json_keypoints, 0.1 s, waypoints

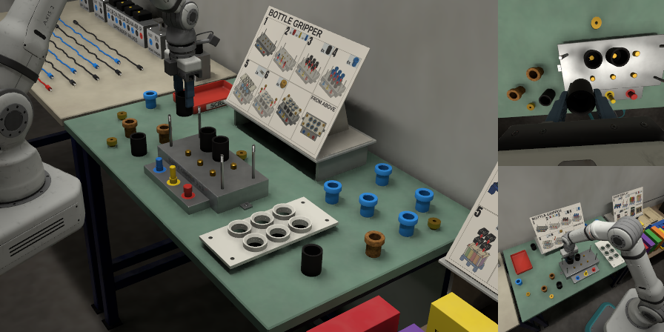R 601 11 1015, 1 1 -100, -33 -94 -1, 43. Base. Camera -579 -1070 1731, 70 52 -50, 60 -80 1
{"arm": {"points": [600.0, 10.4, 1135.2, 611.1, 40.7, 1015.5, 590.3, -18.4, 1015.0]}, "base": [0.0, 0.0, 0.000]}

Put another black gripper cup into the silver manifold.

{"arm": {"points": [578.6, -14.0, 1075.8, 587.5, 10.7, 955.7, 569.6, -39.3, 955.9]}, "base": [-0.5, 0.0, 0.000]}
